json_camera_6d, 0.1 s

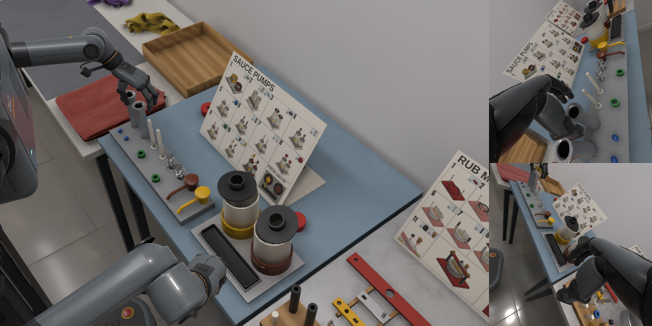R -83 255 926, 0 68 74, 32 -70 64, 63, tips 17 7 123, 27 87 125, 6 87 124, -13 40 67. L -326 -184 1449, 0 68 74, -98 -15 15, 60, tips 17 -9 123, 27 -85 125, 6 -85 124, -13 -40 67. Base. Camera 1967, 0 -68 -74
{"right": {"position": [-0.083, 0.255, 0.926], "rotation": [-0.947, -0.237, 0.218, 0.322, -0.697, 0.641], "gripper": 0.063, "thumb": [0.017, 0.007, 0.123], "index": [0.027, 0.087, 0.125], "middle": [0.006, 0.087, 0.124], "ring": [-0.013, 0.040, 0.067]}, "left": {"position": [-0.326, -0.184, 1.449], "rotation": [-0.212, 0.720, -0.660, -0.977, -0.154, 0.147], "gripper": 0.060, "thumb": [0.017, -0.009, 0.123], "index": [0.027, -0.085, 0.125], "middle": [0.006, -0.085, 0.124], "ring": [-0.013, -0.040, 0.067]}, "base": [0.000, 0.000, 0.000]}

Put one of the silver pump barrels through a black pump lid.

{"right": {"position": [-0.083, 0.255, 0.926], "rotation": [-0.947, -0.237, 0.218, 0.322, -0.697, 0.641], "gripper": 0.064, "thumb": [0.017, 0.007, 0.123], "index": [0.027, 0.087, 0.125], "middle": [0.006, 0.087, 0.124], "ring": [-0.013, 0.040, 0.066]}, "left": {"position": [-0.326, -0.180, 1.453], "rotation": [-0.212, 0.721, -0.660, -0.977, -0.153, 0.147], "gripper": 0.060, "thumb": [0.017, -0.009, 0.123], "index": [0.027, -0.085, 0.125], "middle": [0.006, -0.085, 0.124], "ring": [-0.013, -0.040, 0.067]}, "base": [0.000, 0.000, 0.000]}
